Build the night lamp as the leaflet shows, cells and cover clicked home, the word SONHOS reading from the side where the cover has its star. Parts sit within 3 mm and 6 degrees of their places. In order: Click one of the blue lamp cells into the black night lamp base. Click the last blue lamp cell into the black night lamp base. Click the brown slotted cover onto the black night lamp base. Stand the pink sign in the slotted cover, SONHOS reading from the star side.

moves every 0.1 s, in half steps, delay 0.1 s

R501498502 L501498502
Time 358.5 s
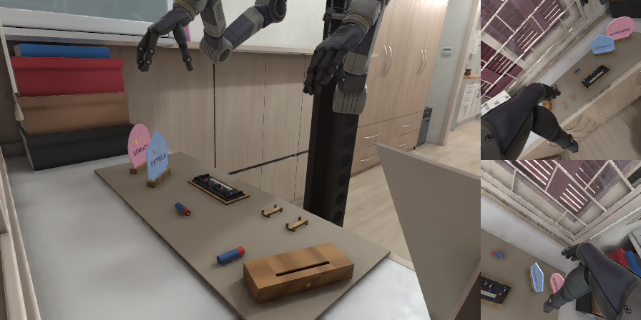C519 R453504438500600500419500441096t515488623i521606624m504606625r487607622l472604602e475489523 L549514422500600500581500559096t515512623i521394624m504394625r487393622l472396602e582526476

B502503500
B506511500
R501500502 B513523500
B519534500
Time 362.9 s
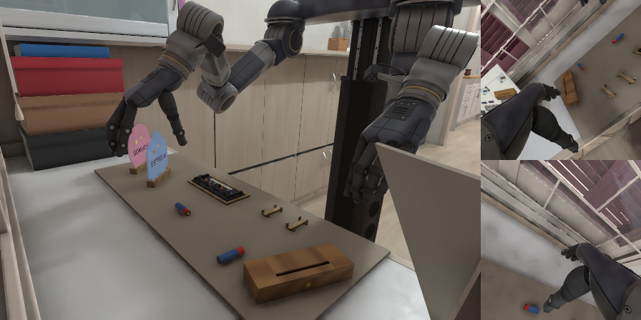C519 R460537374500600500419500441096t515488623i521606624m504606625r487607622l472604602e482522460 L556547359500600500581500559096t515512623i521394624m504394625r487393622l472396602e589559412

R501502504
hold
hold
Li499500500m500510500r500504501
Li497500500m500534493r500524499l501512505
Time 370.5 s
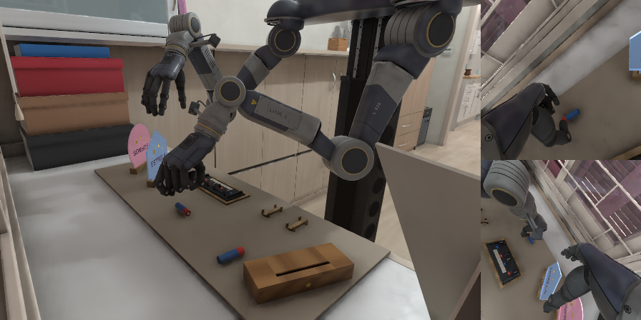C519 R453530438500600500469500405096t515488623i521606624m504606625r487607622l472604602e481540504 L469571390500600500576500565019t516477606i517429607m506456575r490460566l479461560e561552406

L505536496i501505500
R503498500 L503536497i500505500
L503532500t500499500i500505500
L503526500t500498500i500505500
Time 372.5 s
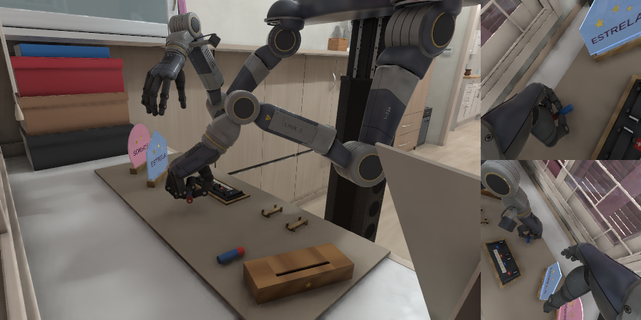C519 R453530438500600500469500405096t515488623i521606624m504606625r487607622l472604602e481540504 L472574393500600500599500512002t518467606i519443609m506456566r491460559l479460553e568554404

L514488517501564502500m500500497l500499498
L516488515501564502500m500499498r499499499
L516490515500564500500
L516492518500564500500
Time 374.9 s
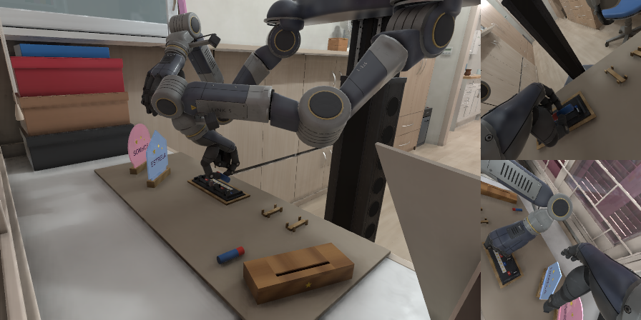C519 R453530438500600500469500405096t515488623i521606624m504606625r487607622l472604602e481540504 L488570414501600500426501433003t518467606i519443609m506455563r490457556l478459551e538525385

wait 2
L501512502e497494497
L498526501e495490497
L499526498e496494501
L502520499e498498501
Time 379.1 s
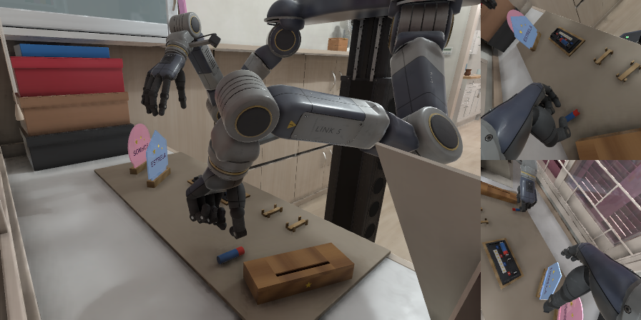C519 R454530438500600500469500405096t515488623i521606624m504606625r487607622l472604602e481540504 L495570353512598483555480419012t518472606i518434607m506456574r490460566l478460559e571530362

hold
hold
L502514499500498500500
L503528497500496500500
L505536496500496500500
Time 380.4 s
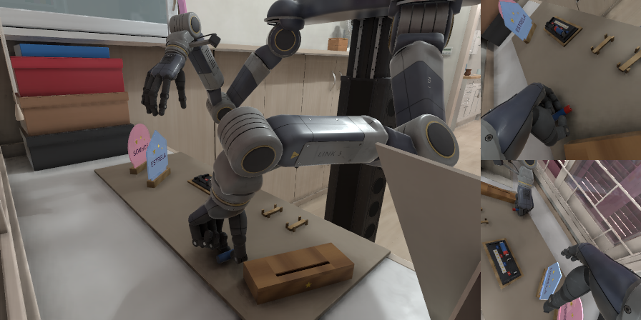C519 R454530438500600500469500405096t515488623i521606624m504606625r487607622l472604602e481540504 L496581351512598483557479420006t517471606i518443608m506456574r490460566l478460559e573534364

L501486502500498500500t501494498i501503498m500500497r500500497l501500497
L500476506500496500500t500498500i500502501m500500501r500500501l500500501
L496472520501486502500i500501499m500500501r500500501l500500501
L492472536503474503500t500497499i500504498m500500499r500500499l500500499
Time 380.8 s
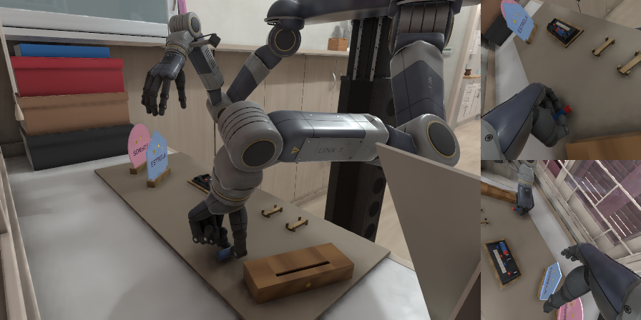C519 R454530438500600500469500405096t515488623i521606624m504606625r487607622l472604602e481540504 L496577352512598484559480422003t518467606i518442608m506456573r490460565l479461559e573534364

L487474556503462503500t500496498i501504497m500500497r500500497
L482476571503454503500t500495498i501505498m500500497r500500497e514530525
L479478582504448505500i501506498m500500497r500500497l501499498e513532531
L478482588505444506500m500500497r500500497l501499498
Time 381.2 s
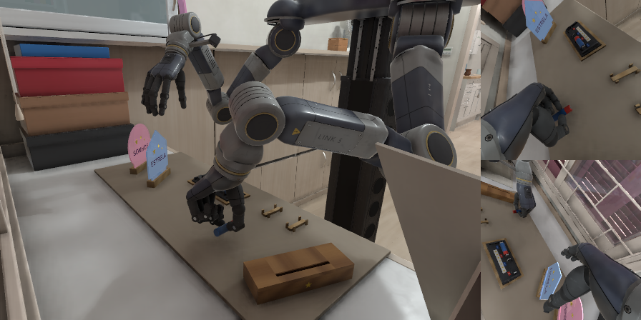C519 R454530438500600500469500405096t515488623i521606624m504606625r487607622l472604602e481540504 L493572365514599490580483443003t517467607i519442608m506456571r490460562l479460557e576540370

L478484591504442507500m500500497l501499498
L478486591501440507500m500500497r500500497l500500498
L478488591501440507500
L478490591501442507500i501505497m500500497r500499497l500500498
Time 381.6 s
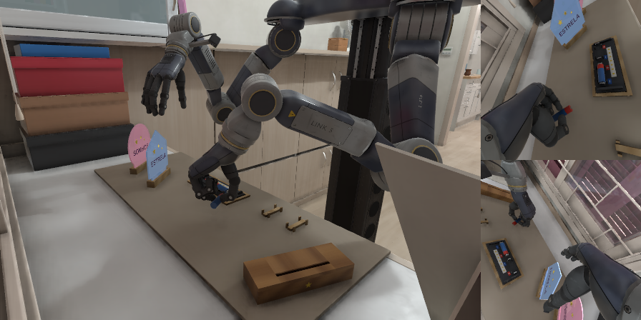C519 R454530438500600500469500405096t515488623i521606624m504606625r487607622l472604602e481540504 L487569385511599497598488483003t517467607i518443608m507456567r490460559l479460554e576548380

L476492592501442507500
L478494593499442508500
L479498592498442507500m500499498r499499499l500499499
L479500589498442507500
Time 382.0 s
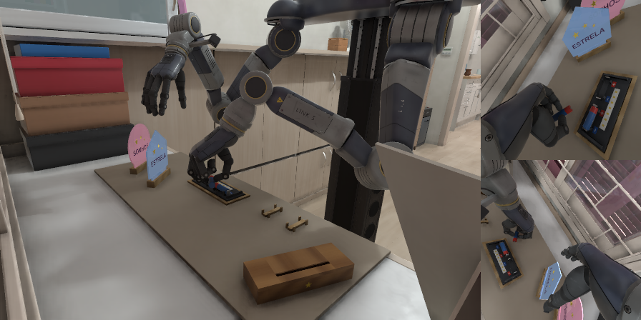C519 R453530438500600500469500405096t515488623i521606624m504606625r487607622l472604602e481540504 L482567406506600501596494526003t517467607i518443608m507456564r490459557l479459552e569550389

L480502581498446507500e437486531
L484506570497454505500r500498499e440482531
L488508553497466505500
L492508536498476504500
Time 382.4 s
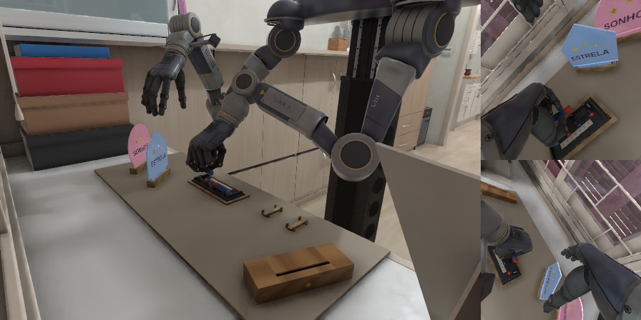C519 R453530438500600500469500405096t515488623i521606624m504606625r487607622l472604602e481540504 L477569422501600500580499560003t517467607i518443608m507455563r490457556l478458552e557547396

L497506518501486502500
L500502506500496500500
L503498500
hold
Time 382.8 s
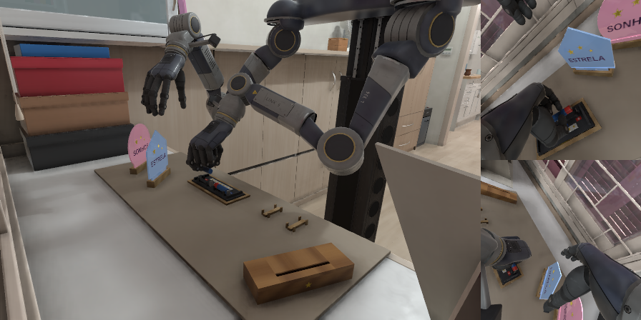C519 R453530438500600500469500405096t515488623i521606624m504606625r487607622l472604602e481540504 L476570426500600500575500566003t517467607i518443608m507455563r490457556l478458551e554546398

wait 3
L502500499
L503500497
hold
L503498497
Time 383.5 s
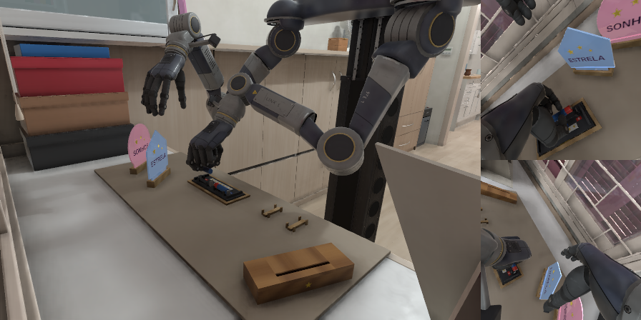C519 R453530438500600500469500405096t515488623i521606624m504606625r487607622l472604602e481540504 L476570426500600500575500566003t517467607i518443608m507455563r490457556l478458551e555546398

hold
hold
L502512499500498500500
L502526496500496500500
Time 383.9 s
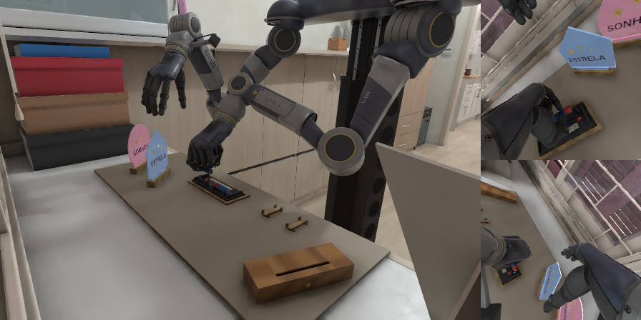C519 R453530438500600500469500405096t515488623i521606624m504606625r487607622l472604602e481540504 L476571425500600500575500567003t517467607i518443608m507455563r490457556l478458551e555546398

L502526496
L503520497
L503516500
L503516500
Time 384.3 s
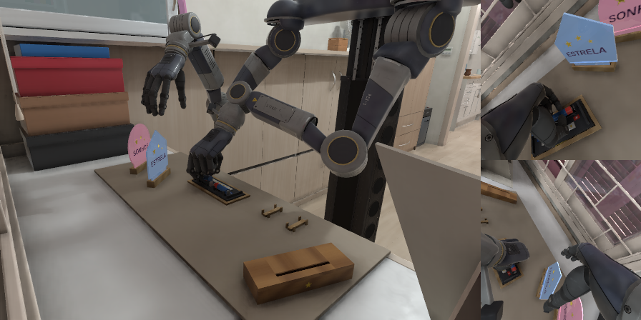C519 R453530438500600500469500405096t515488623i521606624m504606625r487607622l472604602e481540504 L476576425500600500574500567003t517467607i518443608m507455563r490457556l478458551e557548399

L502520499
L502522499
L502516499
hold
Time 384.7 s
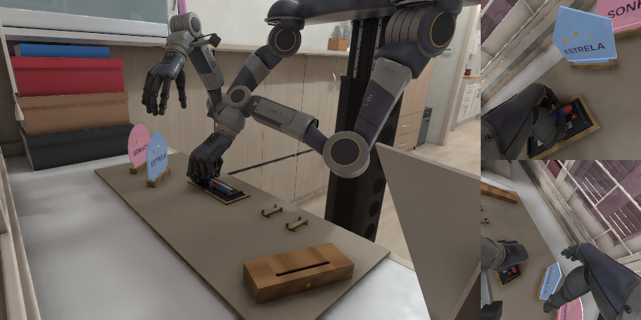C519 R454530438500600500469500405096t515488623i521606624m504606625r487607622l472604602e481540504 L476578425500600500574500567003t517467606i519443607m507455563r490457556l478458551e558548399

hold
Rt500508501i500492501m500492500r500492500l500494503 L503504500t500498500i500503499
Rt500512501i500488501m500488500r500488500l500491505 L503500500t500500501i500501500
Rt500507501i500493501m500489500r500489500 L502498499500500500500t500502500i500499500
Rt500505500i500496500m500495500r500495500l500499501 L502496499t500504501i500497499
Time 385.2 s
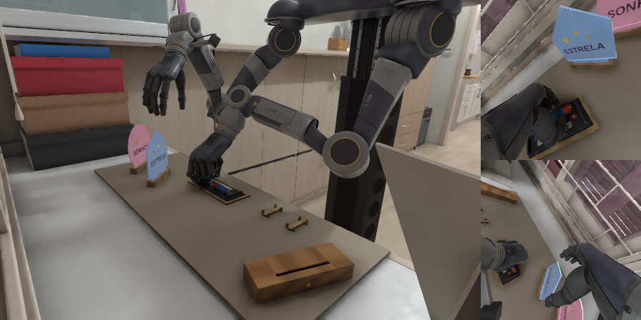C519 R453530438500600500469500405082t515498624i521595626m504595625r488596622l472597606e481540504 L476578425500600500574500567004t517467606i518442608m507455563r490457556l478458551e558548399

Rt500504500m500499500l501498501 L504480499t500505501i500496500
Rt500514501i500493500m500498500 L510462494t500504500i500496500
Rt500504500i500499500 L527456476t500501499i499495500m500501504r500502504l500501502
R506498498t500497500i500501500m500499500 L546460458m500501506r500501503l501503503e530510477
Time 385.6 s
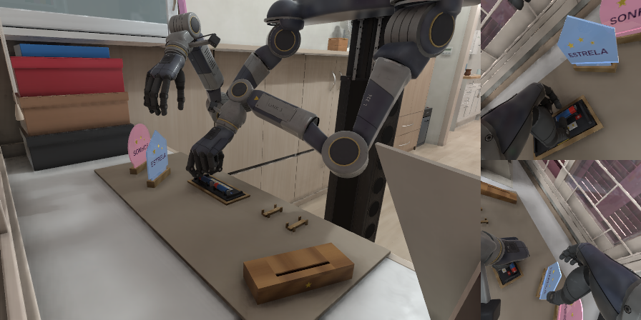C519 R453530438500600500469500405069t515507625i521591626m504593625r488594622l473595607e481540504 L478571423500600500574500567011t517472606i518437607m507456564r490457557l478459552e559548398

R517504483500496500500 L562464443m500500507r500502507l500502505
R531510465500492500500m500501500 L570468434m500500506
R545514445500490500500 L574472430m500500505r500500504l500500502
R553518430500486500500 L574474430r500500502l501500502
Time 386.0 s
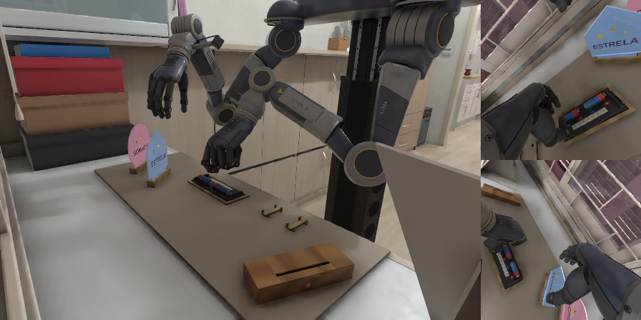C519 R459532431500600500474500404077t515501625i521593626m504593625r488594622l473595607e481541501 L493564409499600500574500567011t517471606i518435607m507456572r490459563l478461557e572553395

R559522422500484500500 L574474430m500500502r500500502
R561524418500484500500 L575476427
R563522417500484500500e501494462 L576478429r500500502l500500502
R563520417498484501500 L574478430
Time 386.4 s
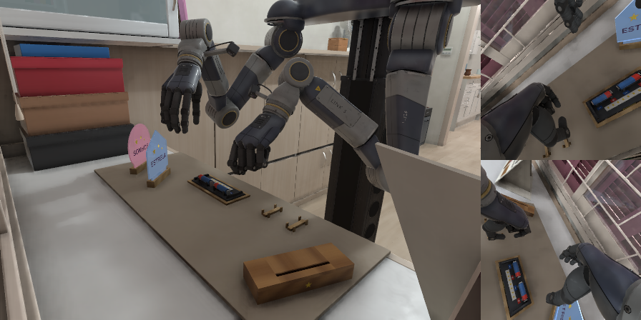C519 R472537413500600501486501401077t515501625i521593626m504593625r488594622l473595607e482540492 L509559393499600500574500567011t517471606i517435607m507456574r490459565l479461559e588558402

R563522417498482501500 L574478430
R563522417498484501500 L574480430
R563522417499484498500 L574480430
R563520417499484498500 L574480430
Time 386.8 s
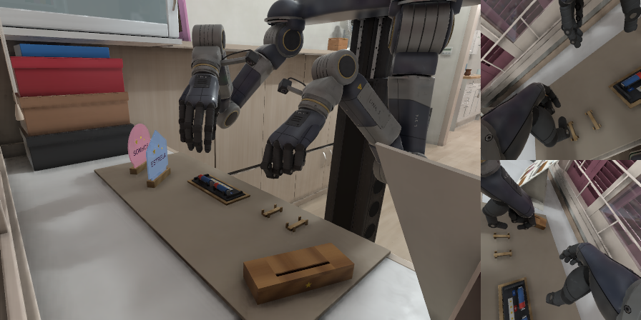C519 R486542394500600501499501400077t515501625i521593626m504593625r488594622l473595607e483538481 L525554378499600500574500567011t517471606i517435607m507456574r490459566l479461560e595559412

R563522417497484500500 L574478430
R563522417498482501500 L574478430
R561522418498482501500 L574478430e503498463
R561522418497484500500 L573478431e508496451
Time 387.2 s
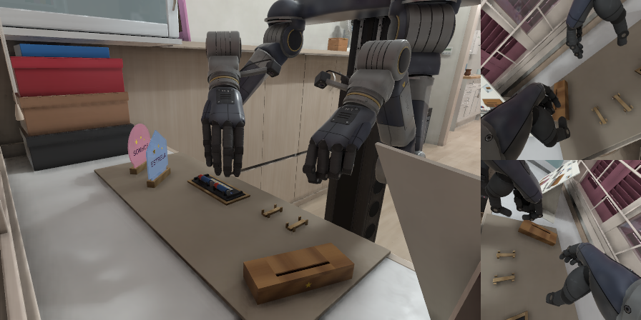C519 R499547376500600501512501401077t515501625i521593626m504593625r488594622l473595607e486534468 L542550362499600500574501567011t517471606i517435607m507456574r490459566l479461560e596559410

R561524418497484500500 L568480438502502499500e508492451
R561524418497484500500 L559480446e509490455
R560526419499484498500 L546484458e510492462
R558528421499484498500 L532488472
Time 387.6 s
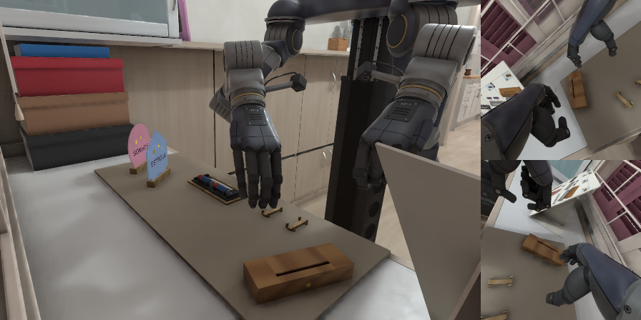C519 R513554357500600501524501403077t515501625i521593626m504593625r488594622l473595607e493527454 L555546350500600501575500566011t517471606i517435607m507456574r490459566l479461560e598558401

R552530429497484500500 L516494488
R544528438497486500500 L504496499
R534524454497490500500
R523518469497494500500 L500498503
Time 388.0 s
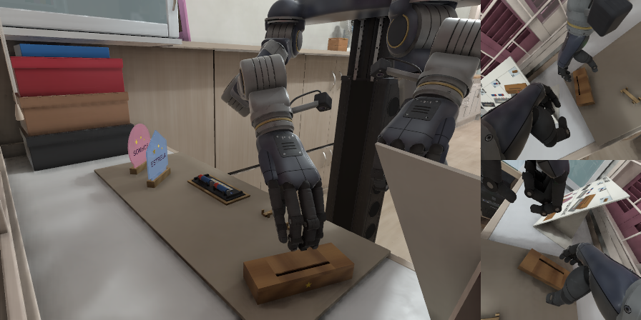C519 R523560343500600501534501406077t515501625i521593626m504593625r488594622l473595607e502520442 L557545348500600501575500567011t517471606i517435607m507456574r490459566l479461560e598557399

R511508485
R503500497
R498498501
hold
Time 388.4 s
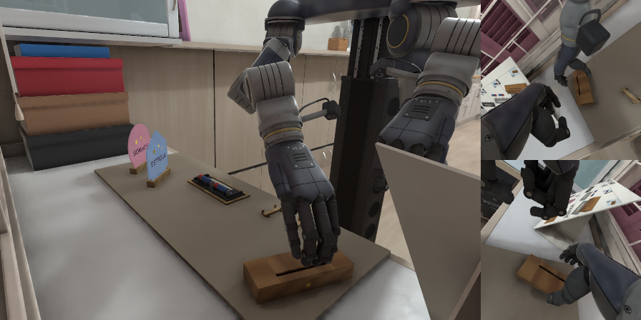C519 R525561341500600500535500406077t515501625i521593626m504593625r488594622l473595607e504519441 L557545348500600501575500567011t517471606i517435607m507456574r490459566l479461560e598557399

hold
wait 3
R498498504 L498498504
hold
R500498506
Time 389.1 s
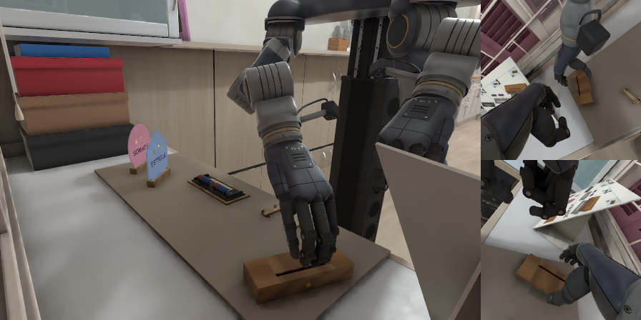C519 R524562341500600500535500406077t515501625i521593626m504593625r488594622l473595607e504519441 L556545348500600501575500567011t517471606i517435607m507456574r490459566l479461560e598557399

R501498504
hold
R501500502
R500516503500498500500
R500536503t500503500i500497500m500496500r500496500l500496501
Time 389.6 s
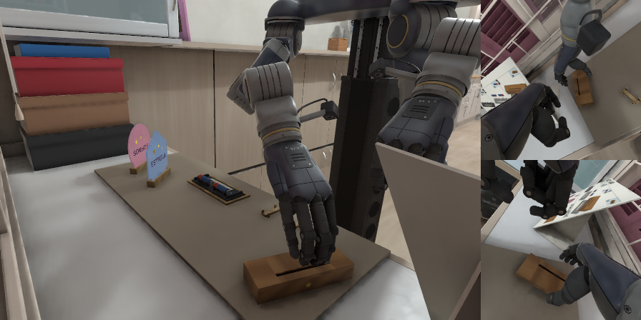C519 R524562341500600500535500406077t515501625i521593626m504593625r488594622l473595607e504519441 L556545348500600501575500567011t517471606i517435607m507456574r490459566l479461560e598557399

R500548503t500510500i500489500m500488500r500488500l500489502
R500546503t500510500i500489500m500488500r500488500l500490501
R500540503498500501500t500510500i500490500m500488500r500488500l500488500
R501534504t500509500i500491500m500495500r500495500l500495500
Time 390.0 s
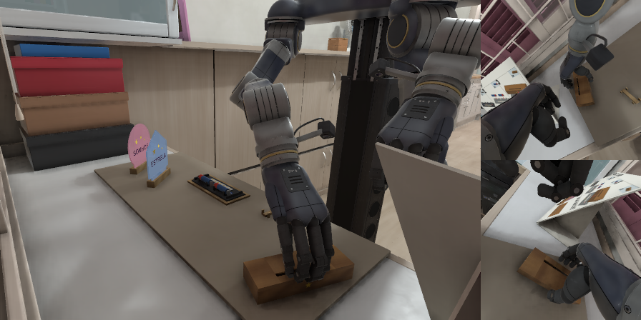C519 R524572341500600500536500407057t515510625i521583626m504582625r488583622l473583609e507522442 L556545348500600501575500567011t517471606i517435607m507456574r490459566l479461560e598557399

R501520504t500497500i500495500m500501500r500499500l500495500
R500508503t500506499i500498499m500498499r500499500l500498500
Rt501520498i500492499m500494499r500498500
Rt503535493i500485497m500491498r500496499
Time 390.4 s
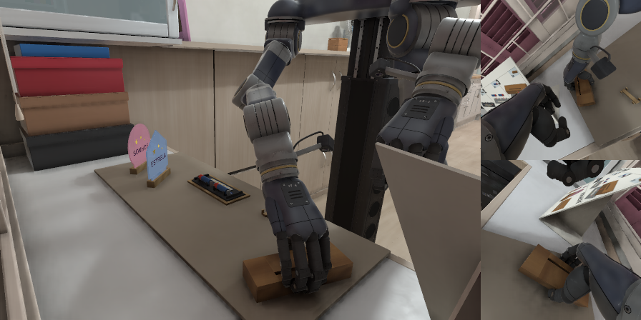C519 R524576341500600500536500407054t515510625i521579625m504580625r488580622l473578609e507523442 L556545348500600501575500567011t517471606i517435607m507456574r490459566l479461560e598557399

Rt503536492i499483497m500491498r500495499l500498500
Rt502537491i499480497m500488498l500497500
hold
Ri500479496l500497500
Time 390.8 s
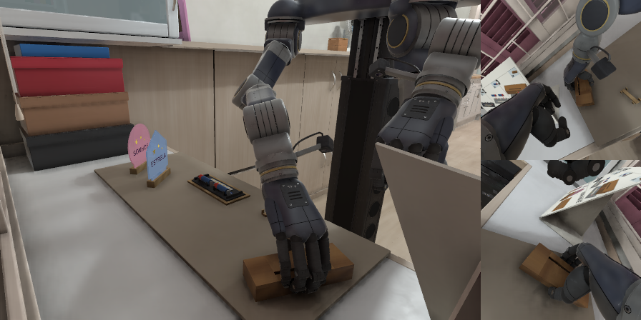C519 R524576341500600500536500407051t516512625i521579625m504579625r487579621l472577609e507523442 L556545348500600501575500567011t517471606i517435607m507456574r490459566l479461560e598557399

Rm501488497r501495499l501497500 Li500500501
Lt501502504i499496506m499500504r500501501
Lt501513514i498484515m499499520r500504511l501501504
Lt500527518i499471516m498478542r498489540l501500525
Rt500537490i500480496r500496500 Lt499534512i502468509m498445545r497453553l497476545
Lt500526503i504481502m499447528r497435539l492442539
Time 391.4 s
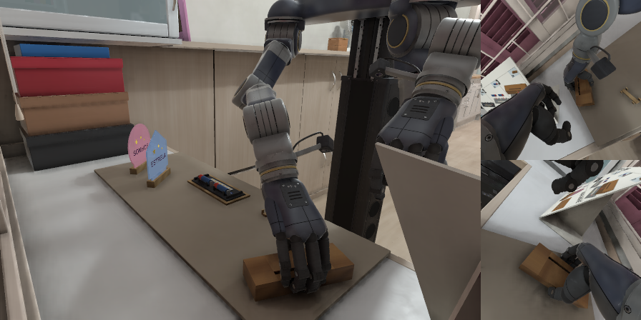C519 R524576341500600500536500407051t517512625i521579625m504579625r488578621l473577609e507523442 L556545348500600501575500567048t518491623i516410625m505446608r489458596l480463577e598557399

Lt498514499i504491499m500465508r500453514l492438516
Lt498506499i503496499m500483500r501478500l496463497
Lr500489498l500485494
hold
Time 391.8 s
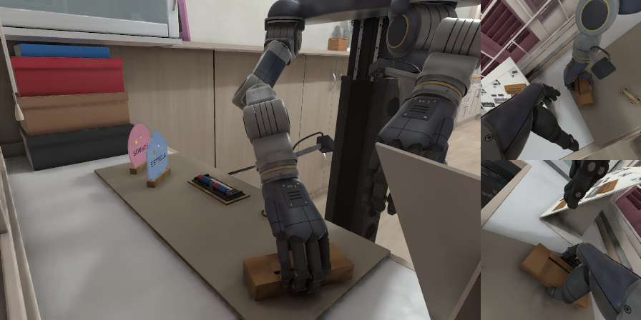C519 R524576341500600500536500407051t517512624i521579625m504579625r488578622l473577609e507523442 L556545348500600501575500567096t515512623i520395624m504397626r488399623l471401605e598557399

R501496504t499537490r500495499 Lt500496501i500504501m500504499r500503499l501500500
R498482510500496500500 Lt500489501i500512501m500511499r500512500l500507504
R493466517500490500500e477494507 Lt500485501i500513501m500511500r500513500
R482462537500474500500 Lt500487500i500512500m500513500r500512500l500507503
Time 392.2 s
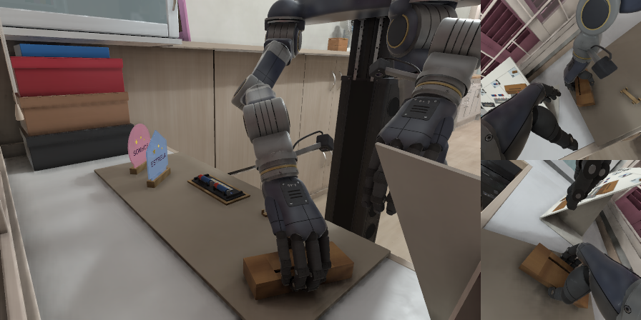C519 R524574342500600500538500407051t516512624i521579625m504578625r487578621l473577609e505523443 L556545348500600501575500567086t515504625i521403626m504402625r488403621l472401605e598557399

R473468560500458500500 Lt500489500i500511500m500512500r500512500l501508503
R463476580500448500500 Lt500487500i500511500m500512500r500512500l500508502
R458480589502440499500t498537491 Lt500487500i500511500m500512500r500512500l500514501
R456482593502436499500 Lt500497500i500501500m500501500r500504500l500508500
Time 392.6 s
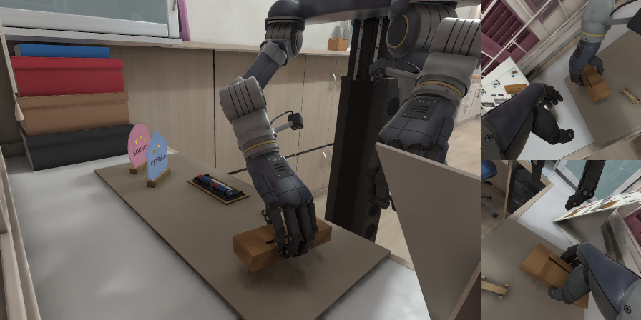C519 R517568356499600500566500424051t516512624i521579625m504578625r487578621l473577609e496526451 L556545348500600501575500567055t515488625i521418626m504417625r488419621l472412609e598557399

R455484595502436499500 Lt500486498i500507499m500504499r500504500l500507500
R453488596502436499500 Lt500498500i500505500m500505500l500504500
R453490596502436499500t498536492i500482497 Lt500498500m500505500r500503500
R456492596502436499500e467492523 Lt500499500m500500501
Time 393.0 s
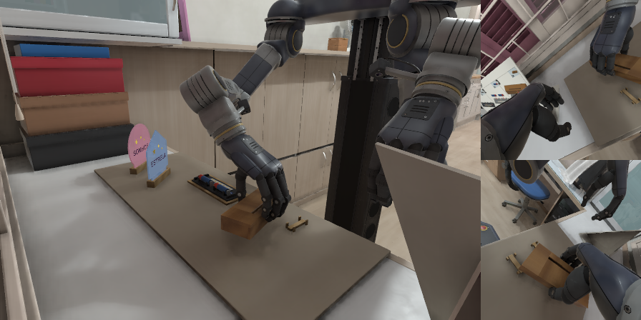C519 R507565376500600499593500463051t515512624i521578625m504578625r487578621l473577609e489527457 L556545348500600501575500567039t515479624i521425625m504424625r488424622l472422609e598557399

R456492596502436499500t499535492m500489498r501496500e468490525 Lt500501500m500501500
R453494596502436499500e471492525
R453496596501436502500e468488528
R455500595501438502500e456478535
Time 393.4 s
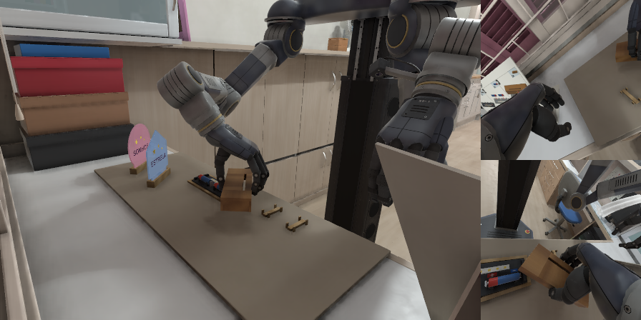C519 R497564396500600499599500511052t515511624i521578625m504578625r488578622l473577609e481526464 L556545348500600501575500567040t515480624i521426626m504425625r488425622l472423609e598557399

R455502595503438500500e450468540
R458506586502442499500e452462539
R465508575502450499500e455458536
R473510560503462500500e467466529
